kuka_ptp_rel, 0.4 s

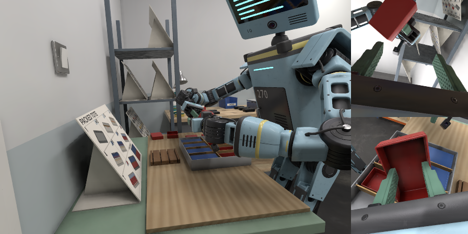R joints 71 39 -63 100 -59 67 -86, 400 -43 165, -33 82 -46, 82 49 29, 40. L joints 50 47 -48 103 -38 47 -84, 439 89 191, 4 -100 0, 100 4 0, 82. Torso joints 490. Base. Camera 610 909 344, -8 -98 -16, -99 9 -5

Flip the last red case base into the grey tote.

R: PTP_REL {A1 4.82, A2 -0.15, A3 -3.27, A4 3.11, A5 -6.91, A6 6.03, A7 -1.76}
R: GRIP(44.9)
L: PTP_REL {A1 -0.02, A2 -0.01, A3 0.01, A4 -0.06, A5 0.02, A6 0.05, A7 -0.04}
